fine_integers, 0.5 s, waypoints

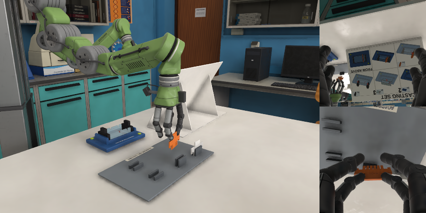R 431 -616 1004, 1 0 -100, 74 68 0, 24, tips 19 -20 147, 18 20 147, -18 21 147, -18 -21 147. L 484 18 1130, 24 -48 -85, 93 35 7, 126, tips 18 74 147, 18 -74 147, -18 -74 147, -18 74 147. Base. Camera 179 -1302 1297, 30 91 -28, 95 -31 0
43059,-61598,100422,12585,28724,44,2364,1860,-1980,14661,1842,1985,14673,-1842,2109,14677,-1842,-2090,14680,48358,1763,112993,15125,21434,-3576,12610,1842,7401,14657,1842,-7407,14654,-1842,-7407,14654,-1842,7407,14654,0,0,0

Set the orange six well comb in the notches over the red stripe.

41482,-58237,100358,8319,30250,20,2407,1858,-1998,14666,1842,2018,14683,-1842,1201,14381,-1842,-1253,14432,48357,1721,112987,15122,21427,-3589,12610,1842,7401,14657,1842,-7407,14654,-1842,-7407,14654,-1842,7409,14653,3,-2,3
